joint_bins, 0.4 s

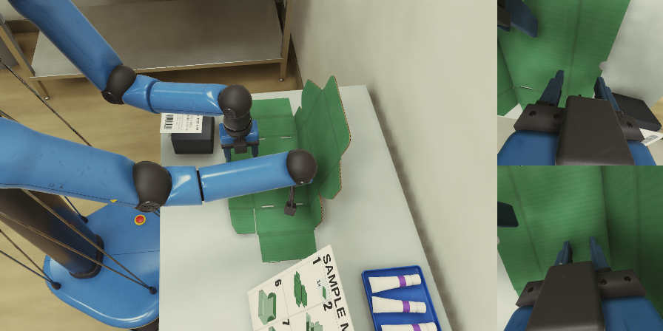R joints -8 36 52 22 -86 -83, 634 -57 899, 1 37 -93, 100 -1 1, 35. L joints -26 21 87 -1 -106 -65, 517 11 935, 5 0 -100, -100 0 -5, 60. Torso joints 754. Base. Camera 482 -560 1827, 5 51 -86, 100 -9 0

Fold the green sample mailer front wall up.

128 127 130 128 127 128 95 130 132 128 128 125 126 162 128 128 128 128
